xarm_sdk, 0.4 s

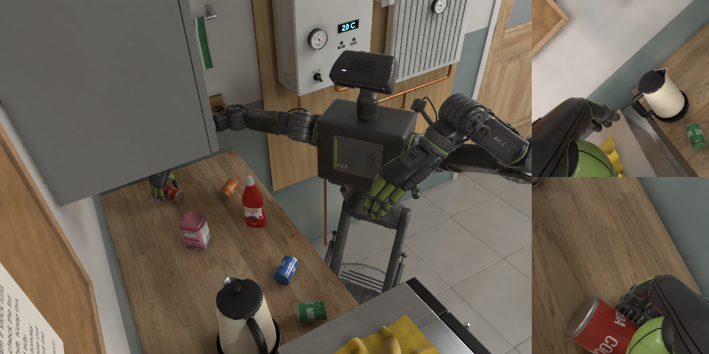R 283 -707 943, -20 -2 -98, 98 -5 -20, 51, tips 15 10 125, 21 76 125, 4 76 126, -13 76 122, -28 89 109. L 470 201 1386, 4 -5 -100, -75 66 -7, 96, tips 15 12 123, 21 -106 124, 4 -106 125, -13 -107 122, -28 -104 102. Base. Camera 1148 335 2002, -65 -43 -62, -49 87 -9
right.set_servo_cartesian([282.7, -707.5, 943.1, -168.3, 1.9, 87.2])
right.set_gripper_position(448)
right.move_thumb(15.3, 10.3, 124.7)
right.move_index(20.8, 75.7, 125.4)
right.move_middle(4.0, 75.9, 125.7)
right.move_ring(-12.8, 75.8, 121.8)
right.move_little(-27.7, 89.3, 109.2)
left.set_servo_cartesian([470.4, 201.2, 1385.9, -176.2, -0.5, -131.6])
left.set_gripper_position(850)
left.move_thumb(15.1, 12.0, 123.1)
left.move_index(21.1, -105.7, 124.2)
left.move_middle(4.0, -106.2, 125.3)
left.move_ring(-12.5, -106.9, 121.5)
left.move_little(-28.1, -104.4, 102.2)
base.move(0.0, 0.0, 0.0)

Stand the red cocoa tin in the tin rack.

right.set_servo_cartesian([282.4, -707.5, 943.0, -168.3, 1.9, 87.2])
right.set_gripper_position(289)
right.move_thumb(16.7, 43.0, 118.0)
right.move_index(20.9, 60.0, 122.1)
right.move_middle(3.9, 68.4, 123.4)
right.move_ring(-11.9, 70.3, 121.0)
right.move_little(-27.8, 89.2, 108.9)
left.set_servo_cartesian([470.3, 201.1, 1386.0, -176.2, -0.5, -131.6])
base.move(-0.1, 0.0, 0.0)
